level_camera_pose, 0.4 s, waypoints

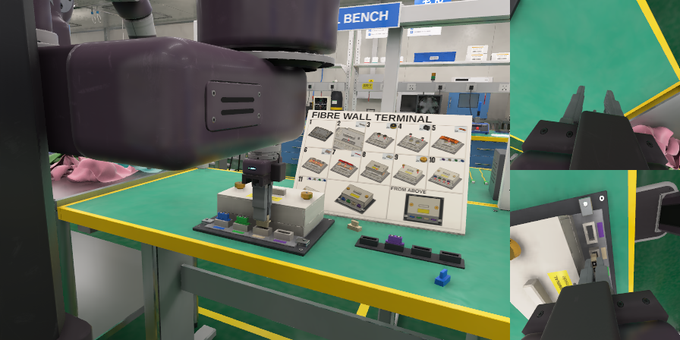R 20 251 729, 0 100 0, -47 0 -88, 8. L -270 199 988, 0 100 0, -99 0 -15, 39. Base. Camera 308, 0 21 98, 100 -2 0
R505563432500600500453500412008 L433550497500600500401500485039 B500500500

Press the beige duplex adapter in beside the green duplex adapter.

R505565432500600500453500412000
